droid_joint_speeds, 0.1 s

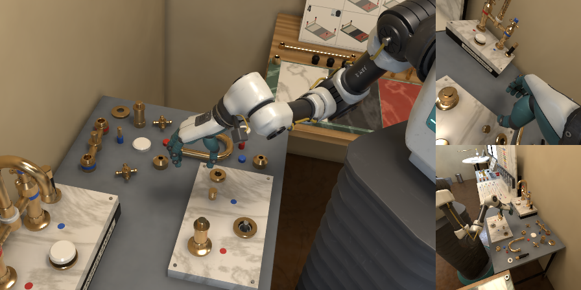R joints -16 29 132 3 -86 47, 346 -351 177, 0 0 -100, 86 -50 0, 56, tips 15 11 124, 21 82 125, 4 83 125, -12 83 122, -28 84 109. Torso joints 453. Base. Camera 701 304 938, -39 -62 -69, -88 46 8

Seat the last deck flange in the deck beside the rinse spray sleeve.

[0.00, 0.00, 0.00, 0.00, 0.00, 0.00, 0.36, 0.000, -0.080, 0.000, -0.020, 0.081, 0.000, 0.000, -0.150, -0.120, 0.000, -0.150, -0.070, 0.024, -0.127, -0.004, 0.000, 0.000, 0.000, 0.00]
